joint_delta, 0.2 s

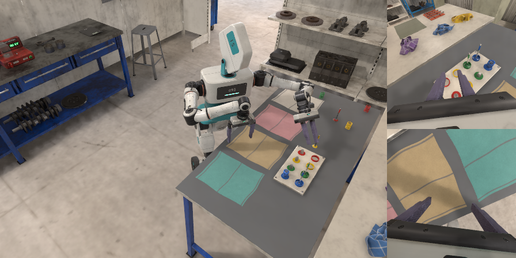R joints 94 19 -73 93 -85 108 -104, 437 -52 921, 0 0 -100, 0 -100 0, 128. L joints 88 52 -65 100 58 -82 46, 640 289 990, 71 3 -70, 4 -100 0, 38. Torso joints 230. Base. Camera 1481 -597 2052, -72 18 -67, 26 97 -2

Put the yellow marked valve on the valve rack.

L492570519570522476516500 B500500500
